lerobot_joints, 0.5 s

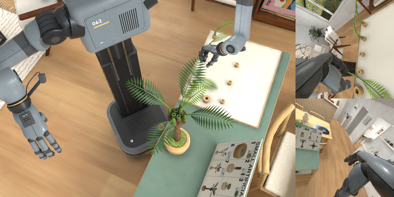R joints -7 73 41 120 -101 92 -163, 424 -360 556, 0 0 -100, 100 0 0, 96, tips 17 -13 122, 29 106 123, 6 107 125, -18 107 121. L joints 51 94 -122 98 -50 51 -28, 198 383 134, 13 -43 -89, 99 9 10, 21, tips 17 -28 124, 25 -65 125, 6 -65 124, -13 -40 67. Torso joints 936. Base. Camera 867 -141 1417, -43 12 -89, 42 90 -8
{"right_j1.pos": -7.1, "right_j2.pos": 73.2, "right_j3.pos": 41.4, "right_j4.pos": 120.0, "right_j5.pos": -100.9, "right_j6.pos": 92.5, "right_j7.pos": -163.3, "right_grip.pos": 100, "right_thumb_x.pos": 16.9, "right_thumb_y.pos": -12.6, "right_thumb_z.pos": 122.0, "right_index_x.pos": 29.1, "right_index_y.pos": 106.0, "right_index_z.pos": 123.5, "right_middle_x.pos": 5.6, "right_middle_y.pos": 106.9, "right_middle_z.pos": 124.6, "right_ring_x.pos": -18.0, "right_ring_y.pos": 106.8, "right_ring_z.pos": 121.1, "left_j1.pos": 50.9, "left_j2.pos": 93.7, "left_j3.pos": -121.6, "left_j4.pos": 98.3, "left_j5.pos": -49.9, "left_j6.pos": 51.3, "left_j7.pos": -27.6, "left_grip.pos": 21, "left_thumb_x.pos": 17.1, "left_thumb_y.pos": -28.3, "left_thumb_z.pos": 123.6, "left_index_x.pos": 25.2, "left_index_y.pos": -65.3, "left_index_z.pos": 124.7, "left_middle_x.pos": 5.6, "left_middle_y.pos": -65.3, "left_middle_z.pos": 124.5, "left_ring_x.pos": -13.1, "left_ring_y.pos": -40.3, "left_ring_z.pos": 66.6, "t1.pos": 935.6, "forward.pos": 0.0, "left.pos": 0.0, "turn_left.pos": 0.0}

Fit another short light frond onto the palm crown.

{"right_j1.pos": -7.1, "right_j2.pos": 73.2, "right_j3.pos": 41.4, "right_j4.pos": 120.0, "right_j5.pos": -101.0, "right_j6.pos": 92.5, "right_j7.pos": -163.3, "right_grip.pos": 100, "right_thumb_x.pos": 16.8, "right_thumb_y.pos": -12.6, "right_thumb_z.pos": 122.0, "right_index_x.pos": 29.1, "right_index_y.pos": 105.9, "right_index_z.pos": 123.5, "right_middle_x.pos": 5.6, "right_middle_y.pos": 106.9, "right_middle_z.pos": 124.6, "right_ring_x.pos": -18.0, "right_ring_y.pos": 106.8, "right_ring_z.pos": 121.1, "left_j1.pos": 47.0, "left_j2.pos": 91.6, "left_j3.pos": -121.4, "left_j4.pos": 98.2, "left_j5.pos": -34.8, "left_j6.pos": 47.1, "left_j7.pos": -1.9, "left_grip.pos": 22, "left_thumb_x.pos": 17.3, "left_thumb_y.pos": -28.4, "left_thumb_z.pos": 123.6, "left_index_x.pos": 24.8, "left_index_y.pos": -65.6, "left_index_z.pos": 124.7, "left_middle_x.pos": 5.6, "left_middle_y.pos": -65.2, "left_middle_z.pos": 124.6, "left_ring_x.pos": -13.1, "left_ring_y.pos": -40.3, "left_ring_z.pos": 66.7, "t1.pos": 935.6, "forward.pos": 0.0, "left.pos": 0.0, "turn_left.pos": 0.0}
